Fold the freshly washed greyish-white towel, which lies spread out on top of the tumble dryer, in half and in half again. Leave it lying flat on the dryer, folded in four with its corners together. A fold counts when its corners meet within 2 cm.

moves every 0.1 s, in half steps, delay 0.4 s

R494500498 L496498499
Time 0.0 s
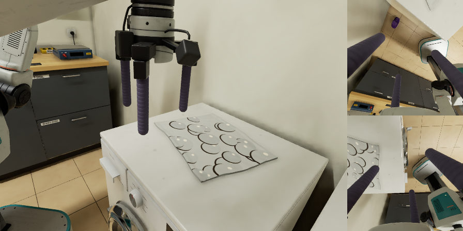C526 R494542334500600500491500400116e405519322 L470535470500600500491500400116e375489447

hold
R494502498e499492497
Re491480495 L499498497
Re491474497 L497498497e505488498
Re491472497 Le504484500
Re491468497 Le504480500
Re491466497 Le504478500
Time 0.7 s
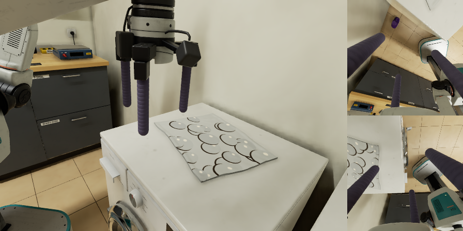C526 R494543334500600500491500400116e404517321 L470535470500600500491500400116e375488447

Re493462497 Le504474500
Re493460497 Le504470500
Re493458495 Le504466500
R496500499e495458496 Le504464500
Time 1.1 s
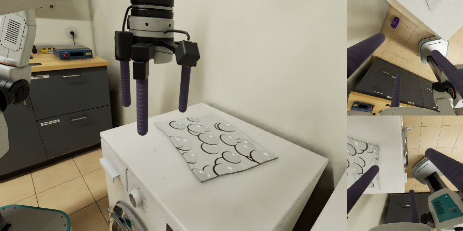C526 R494543334499600500491500400116e401508320 L470535470500600500491500400116e374483447

Re496456499 L498500499e506462500
Re498458499 Le506462500
Re500460500 Le507462498
Re502462501 Le507462498
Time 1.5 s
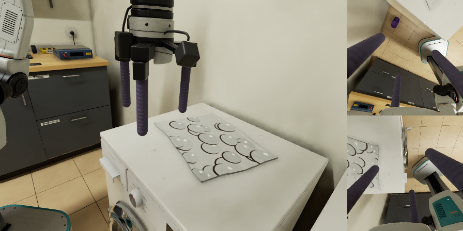C526 R494543334500600500491500400116e398497319 L470535470500600500491500400116e374475447

Re502462501 Le508462501
Re504462500 L497496497e508464501
Re504464500 Le511464500
Re506466500 Le511464500
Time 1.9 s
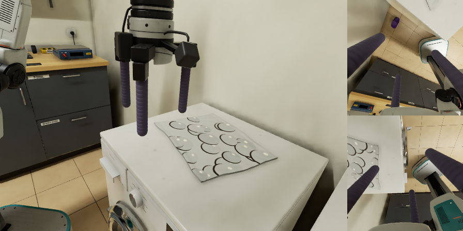C526 R494543334499600500491500400116e396487319 L470536470500600500491500400116e374466447

Re506466500 Le513464500
Re508466501 Le514464503
Re508468501 Le514464503
Re510468502 Le515466501
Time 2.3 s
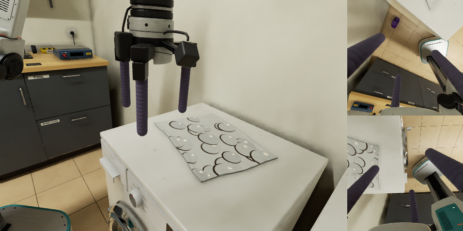C526 R494543334500600500491500400116e396477319 L470535470500600500490500400116e375457447

Re510470502 Le515468501
Re510476502 Le515472501
R497496497e509482499 Le513478500
Re509486499 Le513482500
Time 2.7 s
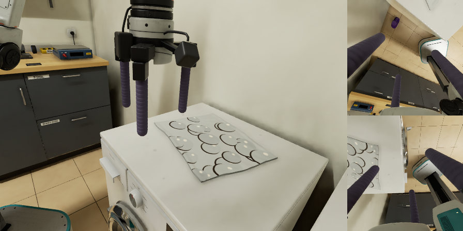C526 R494543334499600500491500400116e396468320 L470536470500600500491500400116e376449448

Re508490501 L496494499e513486500
hold
Re508498501 Le511494500
hold
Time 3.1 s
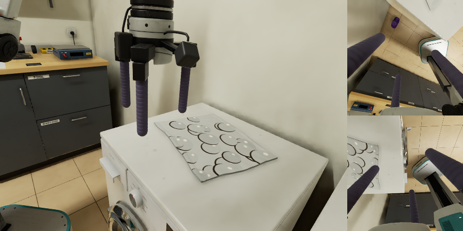C526 R494543334500600500491500400116e397462320 L470536470500600500491500400116e378443448

hold
hold
hold
L509504482500506500496
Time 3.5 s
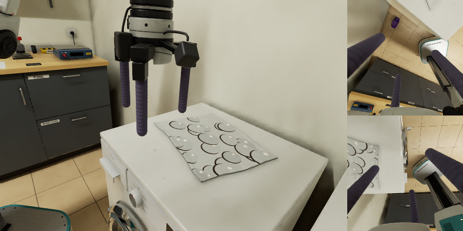C526 R494543334500600500491500400116e397460320 L470535470500600500490500400116e378440448

L521514465500512500491
R499498497 L529522455501516498500
L533526451501518498485
L535532447500520500500
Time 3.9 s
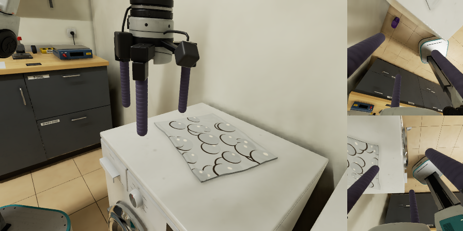C526 R494543334500600500491500400116e397460320 L471536469500600500489500401116e379441448

L538536444500522500493
L538544444501524498500
L539550442499526497492
L536554443498528499500
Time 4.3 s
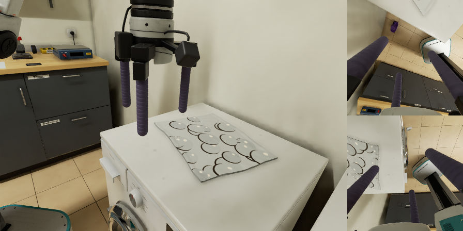C526 R494543334500600500491500400116e397460320 L479542458500600500475500403101e387444445

L535556445501528498493
L532560448501528498500
L529560451499528497492
L525560456499526497500
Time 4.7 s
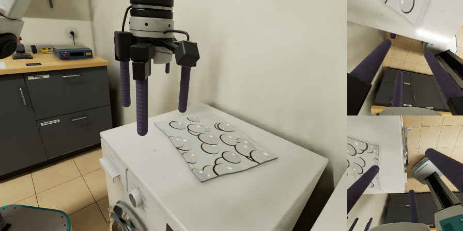C526 R494543334500600500491500400116e397460320 L488554446500600500456500410086e397450443

L523560462501524498500
L520562465501522498500
L517560470499518497500
L514558475498516499500
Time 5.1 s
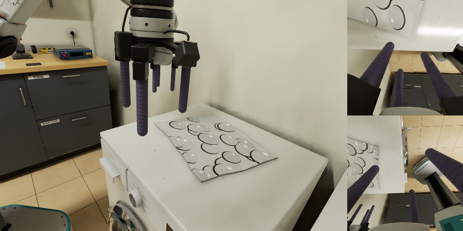C526 R494543334500600500491500400116e397460320 L495568435500600500438500421071e407458440

L509556482500512500503
L506550485501510498500
L505538487499508497500
L503520493499504497495
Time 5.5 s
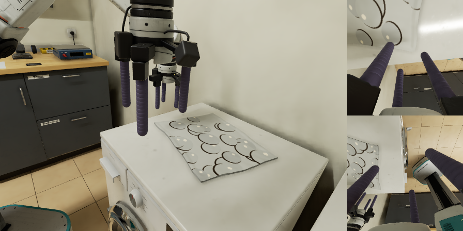C526 R494543334500600500491500400116e397460320 L499582429500600500427500432071e415467438

hold
hold
hold
hold
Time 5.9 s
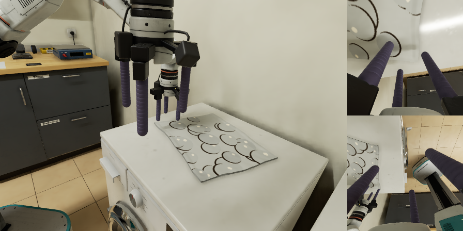C526 R494543334500600500491500400116e397460320 L501591426500600500423500436074e419472437

hold
hold
hold
L494494498
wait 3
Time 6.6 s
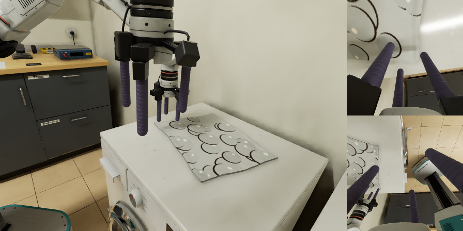C526 R494543334500600500491500400116e397460320 L501591426501600500423500436069e418472437

L499510497
L500520496
L500524496
L499520497
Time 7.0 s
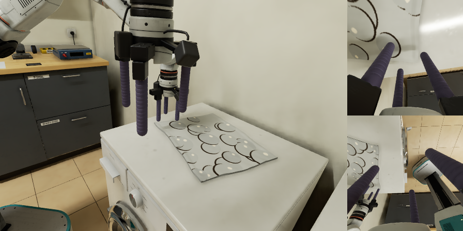C526 R494543334500600500491500400116e397460320 L501591426501600500423500436069e418472437

L498516499
L498512499
L498508499
L498504499
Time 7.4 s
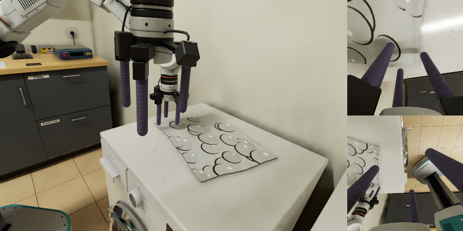C526 R494543334500600500491500400116e397460320 L501596425501600499423500436069e420475437

L498502499
L496502500
hold
hold
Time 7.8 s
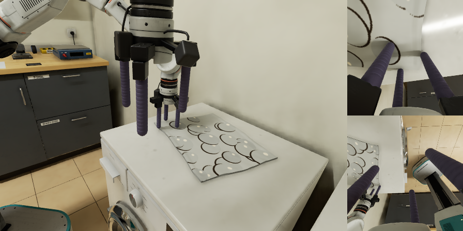C526 R494543334500600500491500400116e397460320 L501598426501600499423500436069e421476436

hold
L498500499500500500490
L498500499500500500490
L498500499500500500490
hold
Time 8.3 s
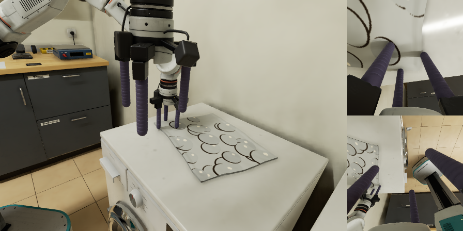C526 R494543334500600500491500400116e397460320 L501599426501600500423500436069e421476436

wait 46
L498498499500500500493
hold
hold
L496500499
hold
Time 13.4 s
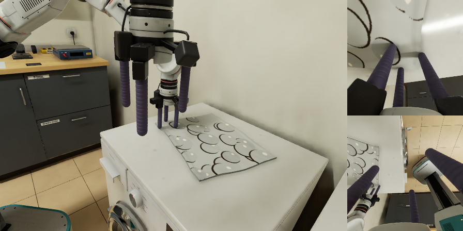C526 R494543334500600500491500400116e397460320 L501599426501600499423500436059e421476436

hold
hold
hold
hold
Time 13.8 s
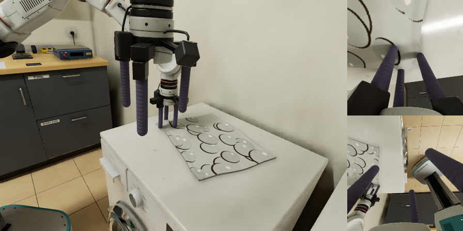C526 R494543334500600500491500400116e397460320 L501599426500600499423500436052e421476436

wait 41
L498498499500500500492
hold
hold
hold
hold
hold
hold
hold
hold
hold
hold
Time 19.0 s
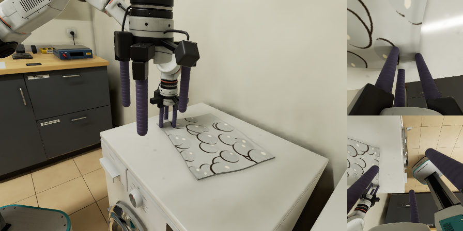C526 R494543334500600500491500400116e397460320 L501599426500600499423500436044e421476436

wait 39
L498500499500500500493
hold
hold
hold
hold
hold
hold
hold
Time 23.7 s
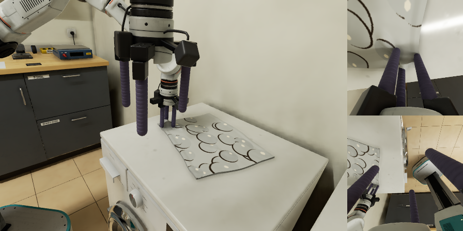C526 R494543334500600500491500400116e397460320 L501599426500600499423500436037e421477436

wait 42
L498498499500500500492
hold
hold
hold
hold
hold
hold
hold
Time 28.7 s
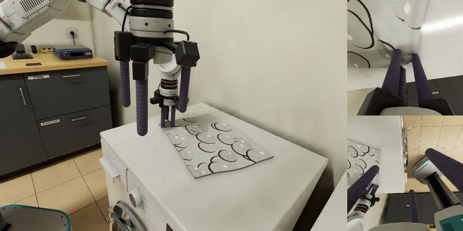C526 R494543334500600500491500400116e397460320 L501599425500600499423500436029e421477437

hold
hold
hold
hold
L496500499
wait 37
L498498499500500500492
hold
hold
hold
L498500499501500498493
hold
hold
L498500499500500500493
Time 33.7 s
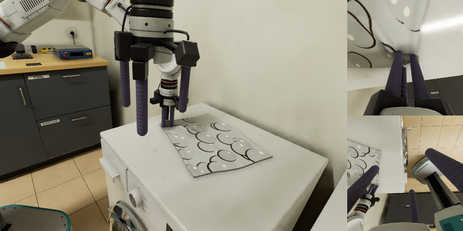C526 R494543334500600500491500400116e397460320 L501599425500600499423500436021e421477436

L498500499500500500493
hold
L497498501500500500495
L498498499500500500495
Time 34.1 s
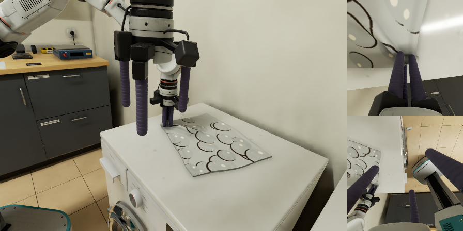C526 R494543334500600500491500400116e397460320 L501599425501600500423500436010e421476436

hold
hold
hold
hold
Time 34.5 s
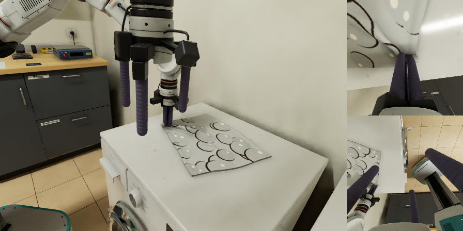C526 R494543334500600500491500400116e397460320 L501599425501600500423500436009e421476436

R500506506500494500500 L492496499
R501514515500490500494 L487490501
R501520520500486500500 L485488501
R502524522501484498490 L481486499
R503526527501482498500 L477490498
R504528529500480500495 L477494500500498500500
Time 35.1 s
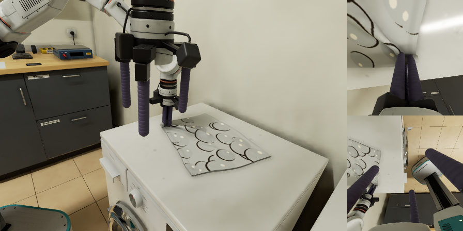C526 R494544335499600500495500400116e398461321 L500598426501600500423500436009e420475436

R506532530500478500500 L474496501
R506536530500476500494 L472496500499498502500
R505536532501476498500 L473494498499496502500
R505536534501476498495 L470496500500496500500
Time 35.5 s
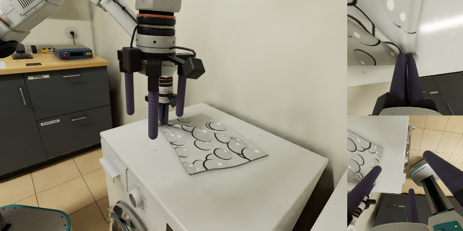C526 R496550341500600500509500400101e401464323 L496597426501600500424501435009e418471437

R504536536501474498500 L468496499502496501500
R506538536501474498494 L468496499
R506538534500474500500 L468498499500496500500
R506538534500474500495 L468498499
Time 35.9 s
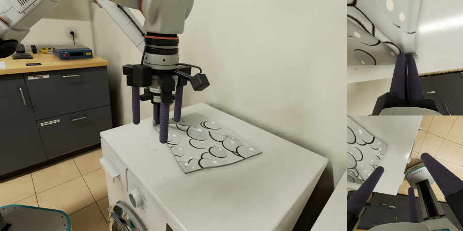C526 R497559349500600500527500404090e404469325 L490596426501600499425500434009e415467437

R506536534503476499500 L468498499500498500500
R505534532503478499496 L468496499500496500500
R507530528501478498500 L469496497
R505530527501478498496 L471498498499498502500
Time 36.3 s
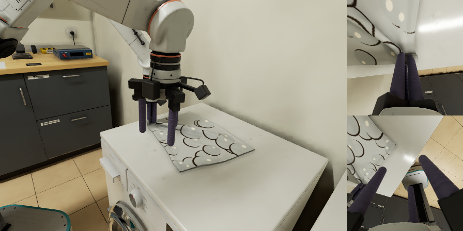C526 R499568357500600500546500411079e408476328 L483596426501600500427500432009e412464436

R503528527500480500500 L473498498499498502500
R504524523500484500500 L475498499500496500500
R504520518501486498500 L479498499
R501516513501488498500 L484496498
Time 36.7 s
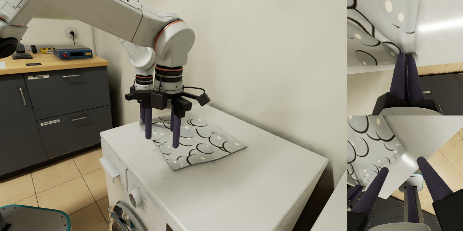C526 R501575364500600501561501421071e412483331 L477596426500600500428500430009e409460436

R499508508 L488496498
R497502501500498500503
L496498499
hold
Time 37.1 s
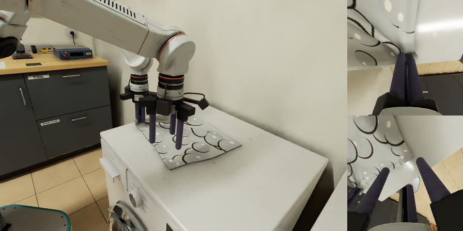C526 R503580369500600500570500428071e414488333 L473596426501600499430500429009e407458436

R496496499501500498495
hold
hold
hold
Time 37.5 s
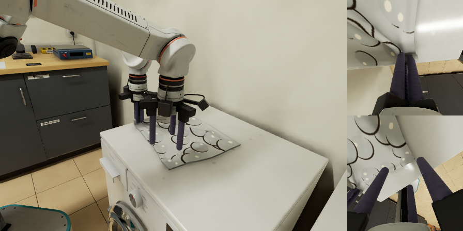C526 R503581369500600500570500429074e414489334 L472596426500600499430500429009e407458436

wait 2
R495498496
R495496496
R495496496
hold
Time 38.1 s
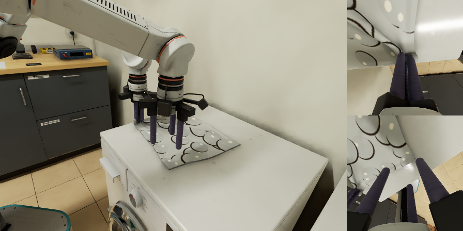C526 R503581369500600500570500429069e414488334 L472596426500600499430500429009e407458436

hold
hold
R505508504
R510518512
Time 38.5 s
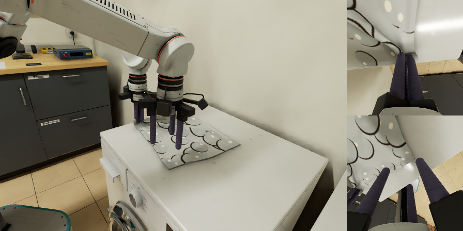C526 R502581369500600500570500429069e414488333 L472596426500600499430500429009e407458436

R515526516500502500500
R517528517
R515532516500502500500
R514532514
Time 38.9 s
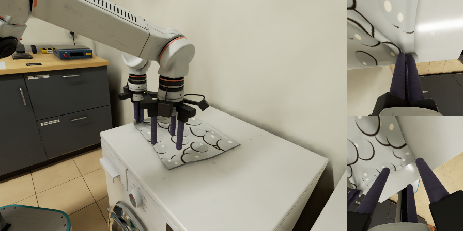C526 R504583370500600500570500429069e415492335 L472596426501600499430500429009e407458436

R509530510501502498500
R505528504
R500522500
R494520498
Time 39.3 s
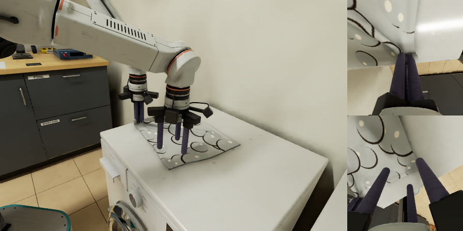C526 R508590374499600500569501428069e418505339 L472596426500600499430500429009e407458436

R495516496
R495516496
R496512499
R496506499
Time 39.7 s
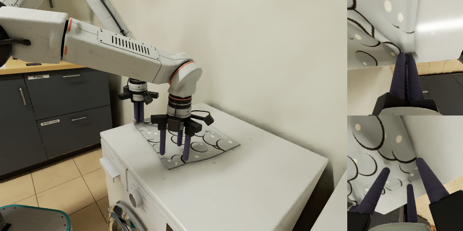C526 R509596375500600500569500427069e419510340 L472596426500600499430500429009e407458436

hold
hold
R494500500500500500490
R491502501500500500490
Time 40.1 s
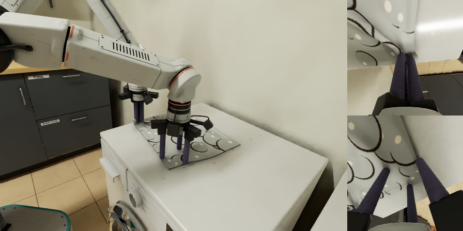C526 R509599375500600500569500427069e419512340 L472596426500600499430500429009e407458436

R490500503500500500490
R490500503500500500490
R490500503
R490500503502500501490
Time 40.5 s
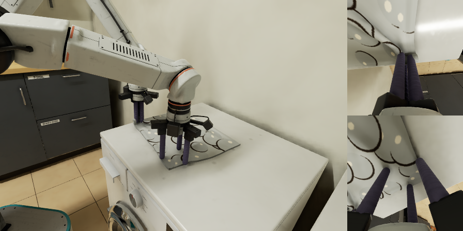C526 R509599375500600500569500427059e419512340 L472596426500600499430500429009e407458436

R490500503502500501490
R490500503500500500493
R489500502
R489500502500500500490
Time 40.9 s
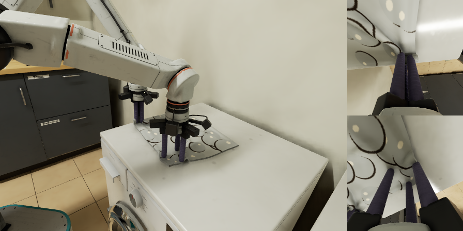C526 R508599377500600500569501427039e419511340 L472596426500600499430500429009e407458436

R490500503500500500493
R492500504500500500490
R490500503e505510493
R490500503501500498491
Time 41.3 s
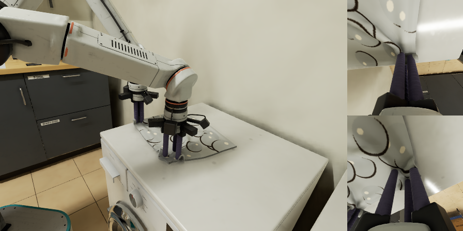C526 R507599378500600500569500427029e418509341 L472596426500600499430500429009e407458436

R490500503
R490500503502500501496
R490500505 L498498499
R492500504500500500495e503516497
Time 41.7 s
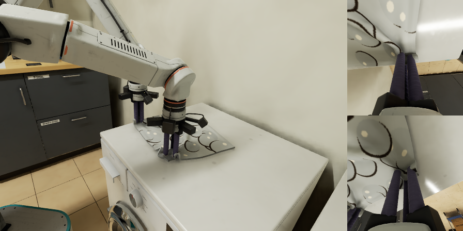C526 R506599379500600500569500427011e418507340 L472596426500600499430500429009e407458436

R492500504500500500495
R494500500500500500495
hold
hold
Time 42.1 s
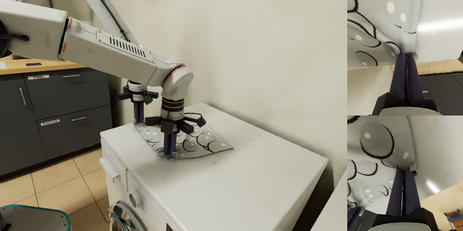C526 R504599380500600500569500427009e418507340 L472596426500600499430500429009e407458436

R494490498 L497488497500498500500
R495480496 L494478493
R496470494502498501500 L493470491500498500500
R494466493502496501500 L493468491500496500500
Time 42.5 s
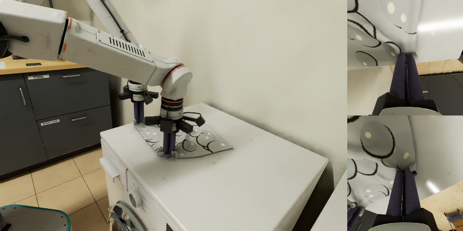C526 R504599380500600500569500427009e418506339 L472596426500600499430500429009e407458436

R492464493 L493468491
R492462493500496500500 L493464491500498500500
R493460491 L491462490500496500500
R491458490500496500500 L489460489502496501500
